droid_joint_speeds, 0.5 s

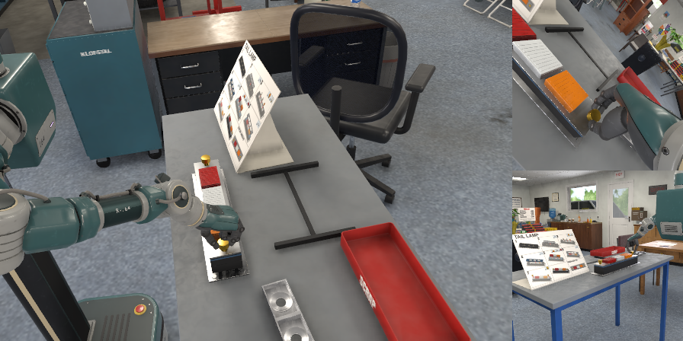R joints 111 63 -135 115 57 -32 46, 513 -210 92, 0 -1 -100, 91 42 0, 19, tips 15 30 124, 24 64 125, 5 64 125, -10 43 56, -22 42 51. Torso joints 733. Base. Camera 569 -887 828, 4 78 -62, 99 -9 -5

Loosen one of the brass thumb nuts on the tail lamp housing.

[-0.15, 0.03, 0.19, -0.30, 1.59, 0.03, -2.27, 0.95, 0.004, 0.021, -0.012, -0.001, -0.010, -0.003, 0.000, -0.009, -0.004, 0.000, 0.000, 0.000, 0.000, 0.000, 0.000, -0.002, 0.000, 0.000, 0.000]
